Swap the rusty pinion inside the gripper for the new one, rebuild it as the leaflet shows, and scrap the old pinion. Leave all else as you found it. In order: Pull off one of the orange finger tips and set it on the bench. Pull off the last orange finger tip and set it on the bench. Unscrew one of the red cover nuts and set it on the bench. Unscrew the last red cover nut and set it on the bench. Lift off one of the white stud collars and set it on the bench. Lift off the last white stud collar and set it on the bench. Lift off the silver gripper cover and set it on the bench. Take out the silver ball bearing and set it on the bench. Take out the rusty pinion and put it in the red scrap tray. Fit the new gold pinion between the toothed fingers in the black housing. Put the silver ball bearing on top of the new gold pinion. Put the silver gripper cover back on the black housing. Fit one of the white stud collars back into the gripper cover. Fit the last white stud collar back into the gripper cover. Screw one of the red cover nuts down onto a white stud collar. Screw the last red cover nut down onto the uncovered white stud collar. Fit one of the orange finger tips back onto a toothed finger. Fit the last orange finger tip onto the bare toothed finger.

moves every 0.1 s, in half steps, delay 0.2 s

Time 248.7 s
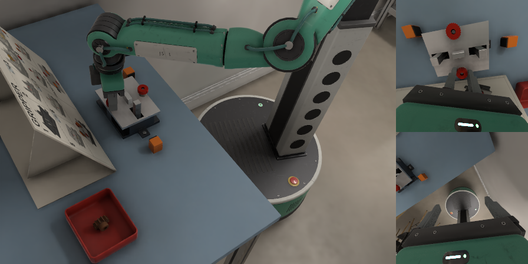C551 R484668515500600501476499597110e539648581 L471704430500600500506500400027e560630412

L498498502500614500500e483472479
L498496502500614500500
L498496502500610500500
L498496502500592500500
L500496502500570500500
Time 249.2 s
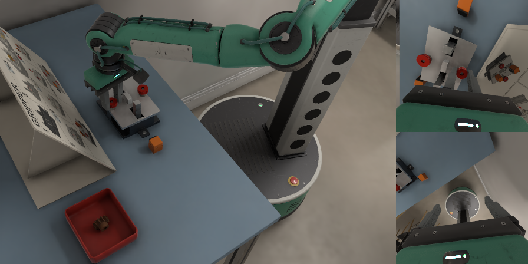C551 R484668515500600501476499597110e539648581 L471704430500600500417500444027e557623406

L500496502500556500500
L500496502500554500500
L500496502500554500500
L500496502500556500500
L500496502500556498500
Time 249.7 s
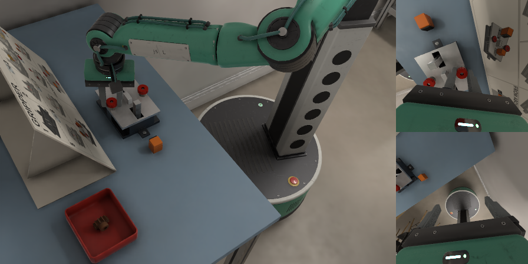C551 R484668515500600501476499597110e539648581 L471704430500600500400500501027e556621403

L500496502500556498500
L500496502500556498500
L500496502500554500500
L500496502500540500500
L502498502500494500500
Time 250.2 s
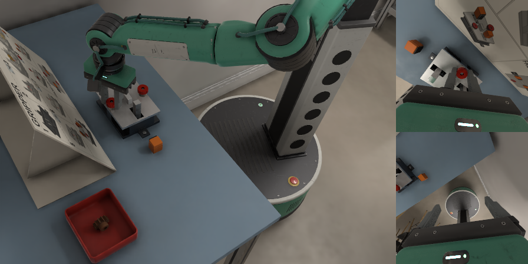C551 R484668515500600501476499597110e539648581 L471705430500600500413500549027e554618402

hold
hold
hold
hold
L503498504500498500514
hold
